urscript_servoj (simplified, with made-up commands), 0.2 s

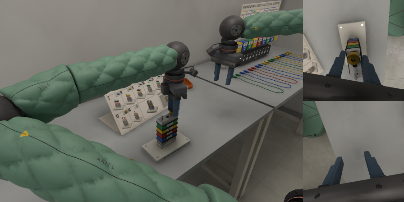R joints 126 29 -102 110 -59 86 -36, 631 7 221, 0 0 -100, 93 38 0, 46. L joints 135 60 -113 129 116 -89 157, 549 258 166, 0 0 -100, -100 -4 0, 34. Torso joints 477. Camera -14 489 561, 83 -22 -51, -26 -96 -2
right: servoj([2.1997, 0.5057, -1.7790, 1.9150, -1.0261, 1.4985, -0.6279])
right: rq_move(148)
left: servoj([2.3491, 1.0417, -1.9804, 2.2513, 2.0281, -1.5595, 2.7335])
left: rq_move(176)
set_torso([0.477])

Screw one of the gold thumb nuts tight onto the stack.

left: servoj([2.3513, 1.0420, -1.9834, 2.2525, 2.0247, -1.5594, 2.7745])
